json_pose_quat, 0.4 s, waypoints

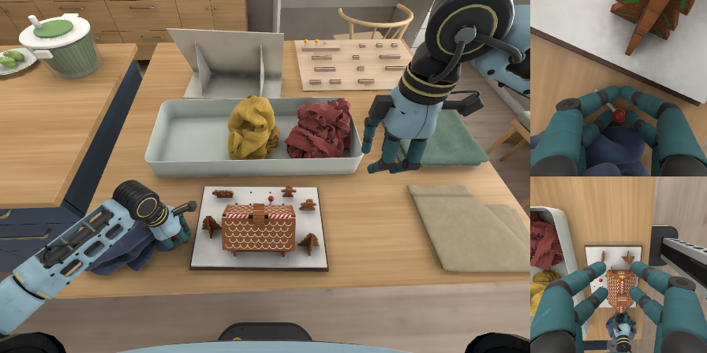R 399 -201 351, 0 1 -100, -100 0 0, 28, tips 19 -22 131, 19 22 131, -19 22 131, -19 -22 131. L 388 238 19, 5 -13 -99, -92 -38 0, 0, tips 19 9 129, 19 -6 128, -19 -14 131, -19 15 131. Base. Head 0 55. Camera 125 0 684, 57 0 -82, 0 -100 0
{"right": {"position": [0.399, -0.201, 0.351], "rotation": [0.002, -0.708, 0.706, 0.004], "gripper": 0.028, "thumb": [0.019, -0.022, 0.131], "index": [0.019, 0.022, 0.131], "middle": [-0.019, 0.022, 0.131], "ring": [-0.019, -0.022, 0.131]}, "left": {"position": [0.388, 0.238, 0.019], "rotation": [0.038, 0.830, -0.553, 0.058], "gripper": 0.000, "thumb": [0.019, 0.009, 0.129], "index": [0.019, -0.006, 0.128], "middle": [-0.019, -0.014, 0.131], "ring": [-0.019, 0.015, 0.131]}, "base": [0.000, 0.000, 0.000], "head": [0.001, 0.961]}

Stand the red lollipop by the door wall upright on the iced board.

{"right": {"position": [0.398, -0.202, 0.351], "thumb": [0.019, -0.023, 0.131], "index": [0.019, 0.023, 0.131], "middle": [-0.019, 0.021, 0.130]}, "left": {"position": [0.388, 0.236, 0.033], "rotation": [0.038, 0.829, -0.555, 0.060], "thumb": [0.019, 0.008, 0.129], "index": [0.019, -0.004, 0.128], "middle": [-0.019, -0.004, 0.127], "ring": [-0.019, 0.006, 0.127]}, "head": [-0.012, 0.961]}
